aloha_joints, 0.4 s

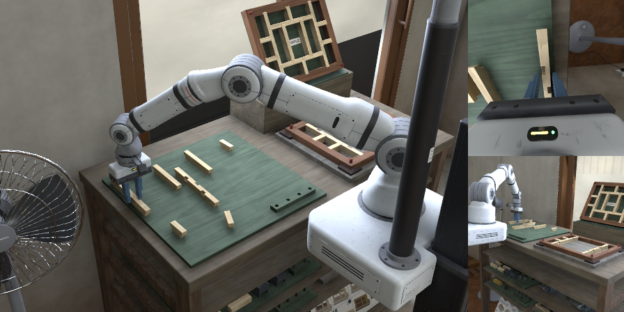R joints -37 64 60 -2 54 38, 671 420 34, 0 0 -100, 1 100 0, 26. Torso joints 588. Camera -490 996 996, 65 -53 -54, -63 -78 1
[-0.642, 1.124, 1.044, -0.036, 0.943, 0.668, 0.24, 0.588]

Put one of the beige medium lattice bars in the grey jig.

[-0.641, 1.133, 1.038, -0.037, 0.934, 0.667, 0.24, 0.588]
